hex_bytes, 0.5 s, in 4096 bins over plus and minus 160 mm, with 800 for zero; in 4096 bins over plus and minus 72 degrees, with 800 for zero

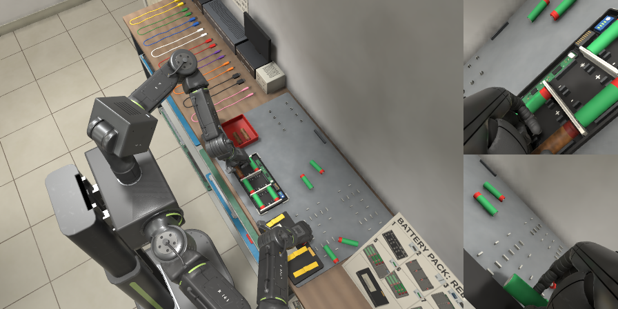R 125 1268 462, 8 99 6, 82 -10 56, 6, tips 13 26 104, 13 52 105, 5 38 52, -9 35 47, -18 35 43. L -72 1327 747, -19 98 -11, -85 -22 -47, 11, tips 14 -22 90, 14 -56 91, 5 -37 62, -8 -34 55, -18 -33 50. Base. Camera 1370, -6 85 52, 100 7 0

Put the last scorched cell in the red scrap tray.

800800800800800800FFF8008008008008008008008008008008008008008008007F87D38A7800800800DC0800800800800800800800800800800800800800800800800800800
